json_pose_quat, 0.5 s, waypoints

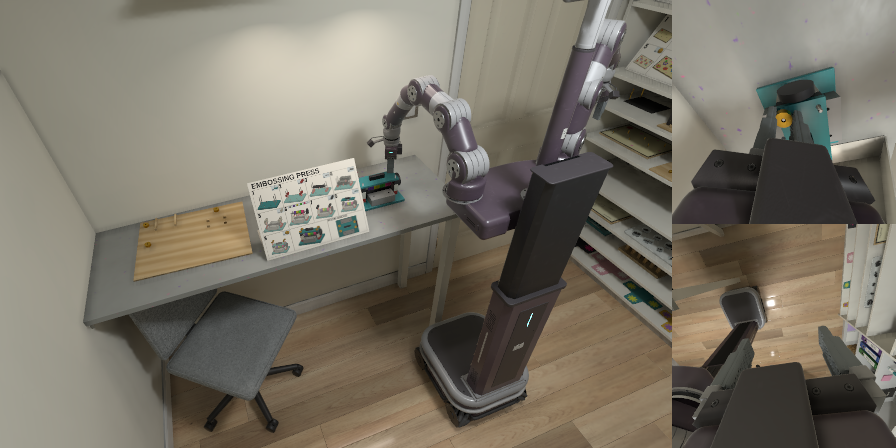R 229 -470 328, 0 0 -100, 0 -100 0, 94. L 519 224 117, 0 -1 -100, -89 46 0, 23. Base. Camera -839 914 1094, 73 -23 -65, -34 -94 -5
{"right": {"position": [0.229, -0.470, 0.328], "rotation": [0.002, 1.000, 0.001, 0.000], "gripper": 0.094}, "left": {"position": [0.519, 0.224, 0.117], "rotation": [0.002, 0.521, -0.854, 0.002], "gripper": 0.023}, "base": [0.000, 0.000, 0.000]}

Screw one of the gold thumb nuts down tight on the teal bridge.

{"left": {"rotation": [0.002, 0.330, -0.944, 0.001], "gripper": 0.020}}
